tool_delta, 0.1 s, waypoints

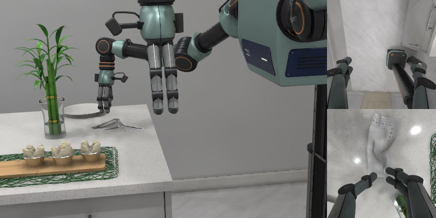R -235 422 1661, -6 98 -17, -17 -18 -97, 18, tips 0 -18 145, 12 17 146, -12 17 146. L -12 166 739, 0 100 0, -12 0 99, 126, tips 0 75 145, 12 -74 147, -12 -74 147. Camera 1415, -1 25 97, 100 4 0

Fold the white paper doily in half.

R483487530488494506503t500498501i500501500m500501500 L500500500
